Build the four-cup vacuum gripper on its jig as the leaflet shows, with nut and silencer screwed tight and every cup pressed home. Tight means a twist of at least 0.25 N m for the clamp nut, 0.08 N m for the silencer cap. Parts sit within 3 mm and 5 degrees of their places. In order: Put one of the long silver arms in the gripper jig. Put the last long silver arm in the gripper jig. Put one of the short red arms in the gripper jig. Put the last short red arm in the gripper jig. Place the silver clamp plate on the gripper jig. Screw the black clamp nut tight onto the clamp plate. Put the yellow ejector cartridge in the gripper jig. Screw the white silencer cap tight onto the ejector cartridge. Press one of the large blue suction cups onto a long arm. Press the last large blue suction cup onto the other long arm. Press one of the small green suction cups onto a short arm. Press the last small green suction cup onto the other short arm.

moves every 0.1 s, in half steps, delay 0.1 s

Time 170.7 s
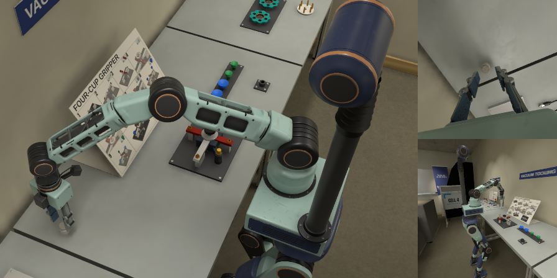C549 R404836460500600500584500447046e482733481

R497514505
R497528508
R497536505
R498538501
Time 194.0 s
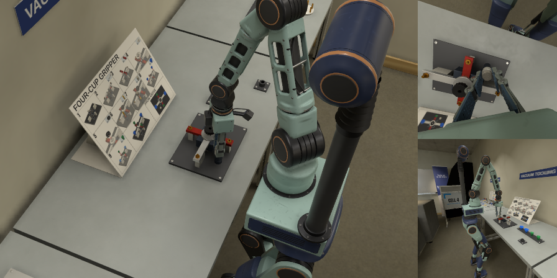C549 R520834529500600500495500400026e546683508

R504500499503608497500
R504500499503606497500e482498482
R504500499502604499500
R504500499502606499500
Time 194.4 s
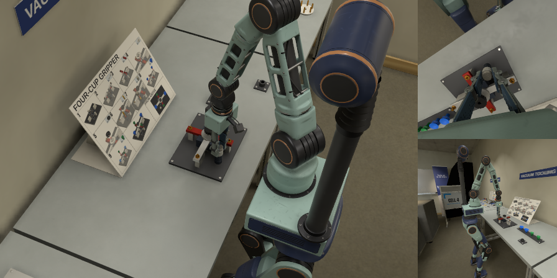C549 R520834529500600501426501433026e542683505

R503500497502606499500
R503500497502606499500
R502500499502604499500
R502498499502606499500
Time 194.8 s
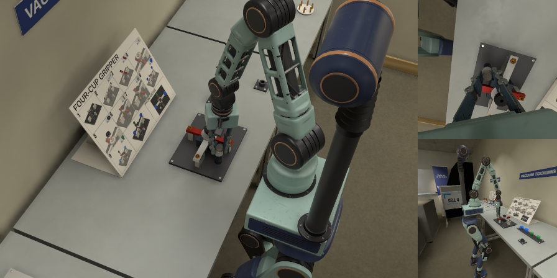C549 R520834529501600501400500507026e538683500

R502498499502604499500
R500498497502604499500
R500498497503604500500
R499498498501602502500
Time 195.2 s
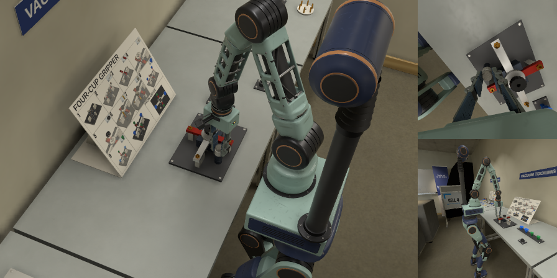C549 R520834528501600501435500576026e533684496

R499498498501604502500
R499498498503604500500
R500498500503604500500
R500498500504604502500
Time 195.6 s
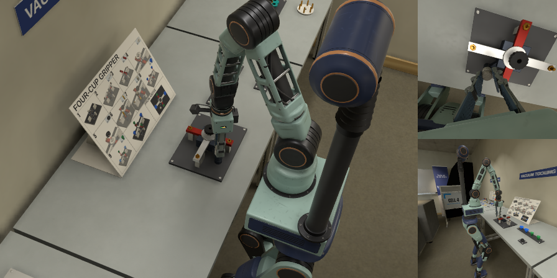C549 R520834528501600499508500600026e528685492

R498498501506596500500e483504477
R498498501504562499500
hold
hold
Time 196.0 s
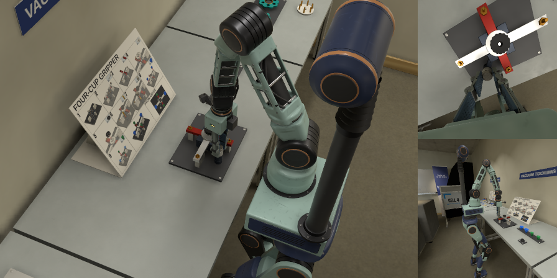C549 R519834528501600500559499581026e526685489

hold
R500498500500502500535
hold
hold
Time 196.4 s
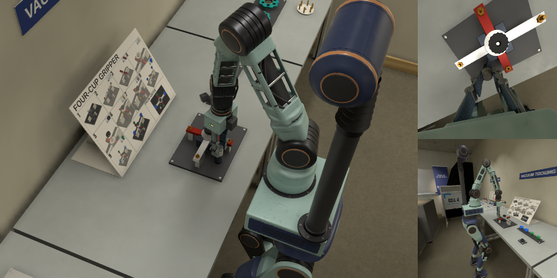C549 R519834528501600500560499580034e526685489

R502498499
hold
hold
hold
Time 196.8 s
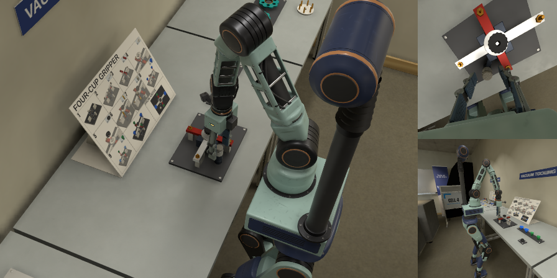C549 R519834528501600500560499580062e526685489

hold
R500490500
R500474500
R498450504500498500500
R498424510500496500500
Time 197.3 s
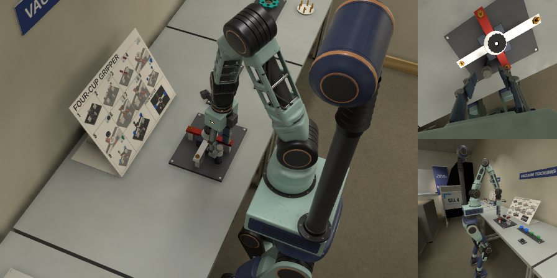C549 R519828528501600500559499580062e531682484

R500412524500492500500
R503414547500484500500
R506436574499476498500
R507464597500470497500
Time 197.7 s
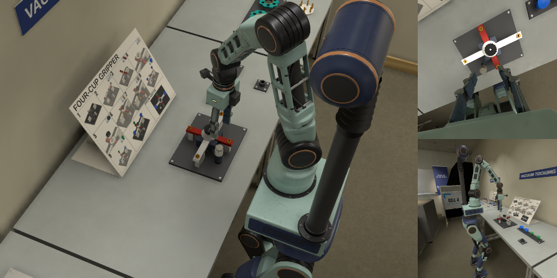C549 R520810538500600500550500587062e545678482

R506496608500466497500
R506518608500464500500
R509528608500462500500
R507530607500464500500
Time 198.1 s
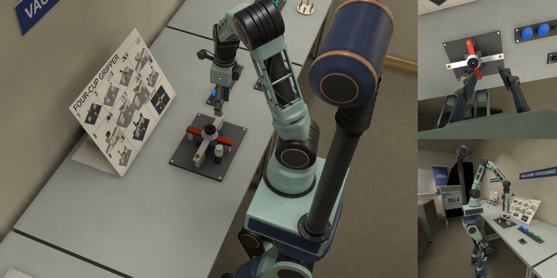C549 R522813564501600499522500598062e530685495

R506530605501464502500
R506530605501464502500
R507530607501464502500
R507530607501464502500
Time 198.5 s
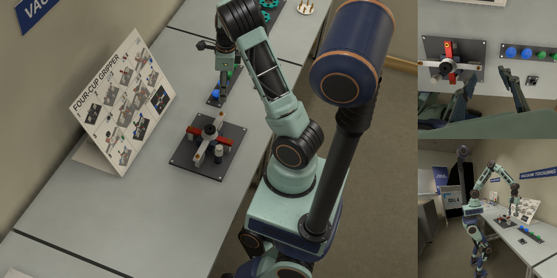C549 R524820587501600499494501600062e524696515

R506532605501466502500
R505534604504466502500
R505540598504466502500
R506546593501470502500
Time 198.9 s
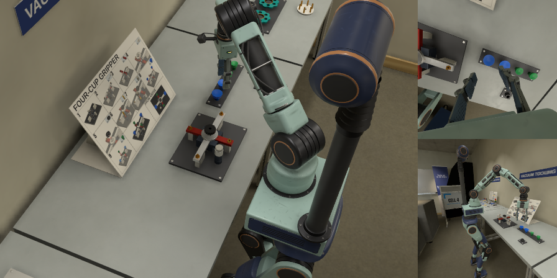C549 R525826607501600499472501596062e524709533

R504548573501478502500
R501544544504486502500
R499528517504492502500
R498510504
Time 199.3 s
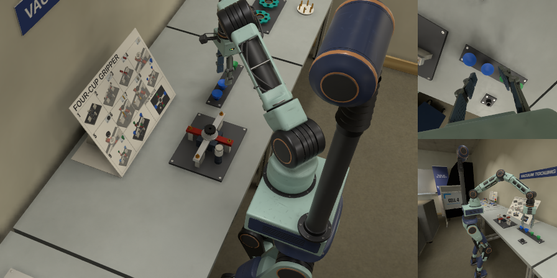C549 R526835617500600499460501592062e526720542

hold
hold
hold
hold
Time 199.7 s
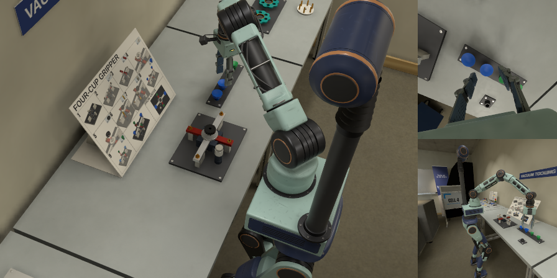C549 R526835617500600500460500592062e526720542

R500512500
R499522498
R499530498
R500532497
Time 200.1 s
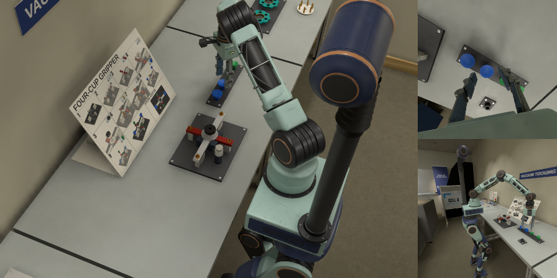C549 R526839617500600500460500592062e525722543

R502530499
R500524500
R500514500
hold
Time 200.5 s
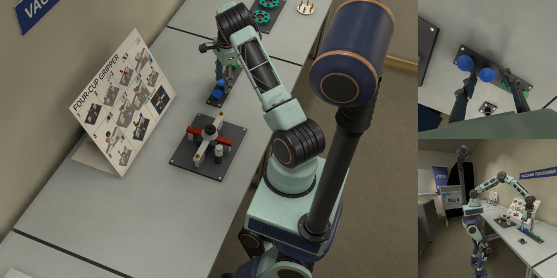C549 R526845617500600500460500592062e525724545

R500500500
hold
R500500500500500500460
R500500500500500500460
R500500500500500500460
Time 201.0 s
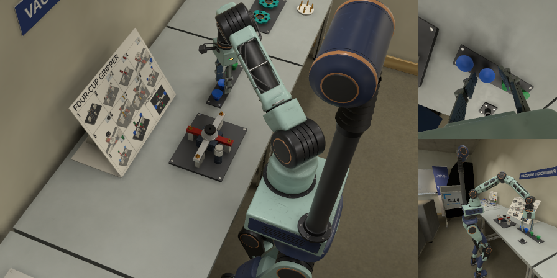C549 R526845617500600500460500592049e525724545

R500500500500500500460
R500500500500500500460
R500500500500500500490
R500500500500500500490
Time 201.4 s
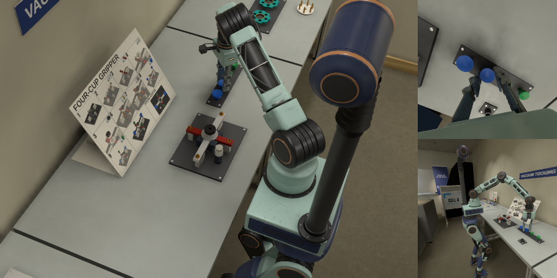C549 R526845617500600500460500592032e525724545

R500500500500500500490
R500500500500500500490
R500500500500500500490
R500498500500500500490
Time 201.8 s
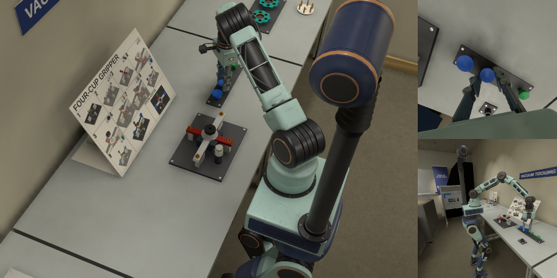C549 R526845617500600500460500592035e525724545

R500482500500500500490
R499462498500500500490
R497436487
R492418472
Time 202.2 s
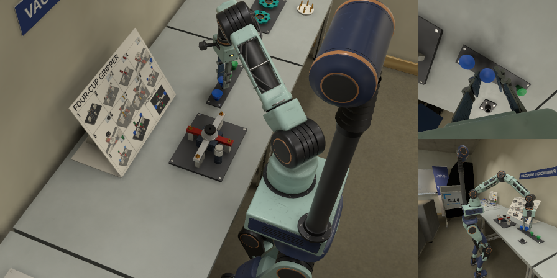C549 R525837616500600500460500592037e526719542

R486418446500498500500
R483434422499496498500
R479456405
R475474397497496500500
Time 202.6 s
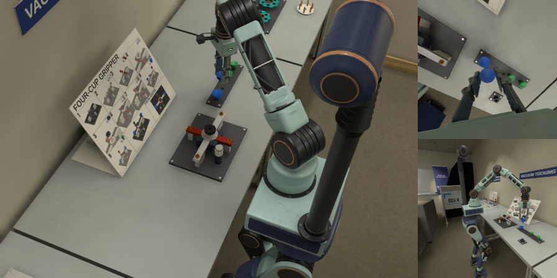C549 R522822600500600501459499591037e525703527

R476484395497496500500
R474488393499496498500
R474490393499496498500
R474492393497496500500
